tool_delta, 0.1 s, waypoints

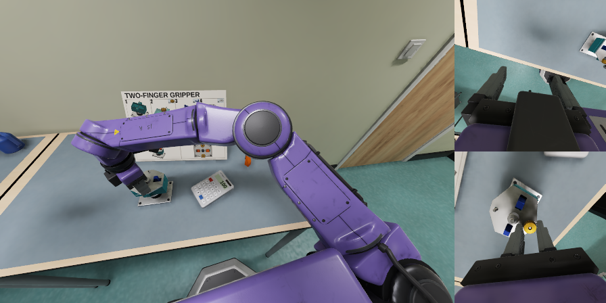R -271 435 239, 0 100 0, 74 0 -68, 28. L -554 281 133, 0 100 0, 97 0 26, 94. Base. Head -15 48. Camera 1355, 0 74 67, 100 0 0

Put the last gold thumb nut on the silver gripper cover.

R504500461500500484500 L500501500 E501501
